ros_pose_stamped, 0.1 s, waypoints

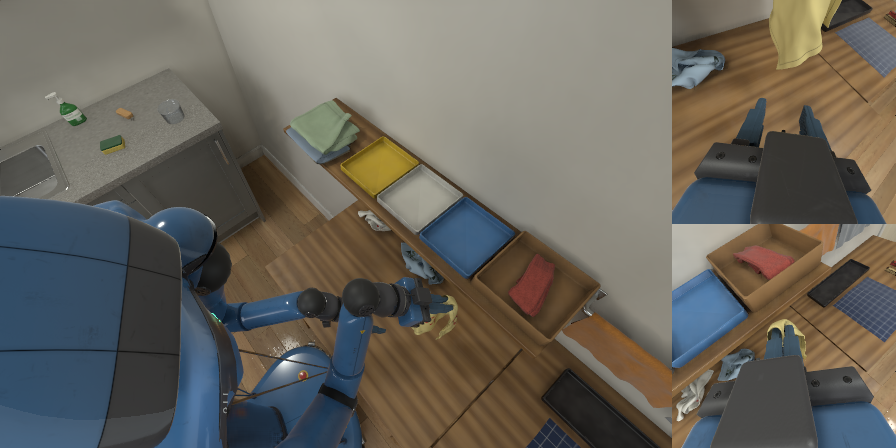R 529 -32 381, 80 -28 -53, -32 -95 0, 6. L 416 55 161, 73 -40 -56, -49 -87 0, 50. Base. Camera 260 -185 1138, 15 52 -84, 91 -41 -9
right_pose: {position: {x: 0.5285, y: -0.0317, z: 0.3807}, orientation: {x: 0.862, y: -0.144, z: 0.480, w: 0.079}}
right_gripper: {position: 0.0057}
left_pose: {position: {x: 0.4155, y: 0.0551, z: 0.1608}, orientation: {x: 0.854, y: -0.223, z: 0.455, w: 0.117}}
left_gripper: {position: 0.0496}
base: {forward: 0.0000, left: 0.0000, turn_left: 0.000}

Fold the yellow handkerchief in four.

right_pose: {position: {x: 0.5293, y: -0.0319, z: 0.3799}, orientation: {x: 0.862, y: -0.146, z: 0.479, w: 0.080}}
right_gripper: {position: 0.0033}
left_pose: {position: {x: 0.4158, y: 0.0549, z: 0.1608}, orientation: {x: 0.854, y: -0.222, z: 0.455, w: 0.117}}
base: {forward: 0.0001, left: 0.0003, turn_left: 0.000}
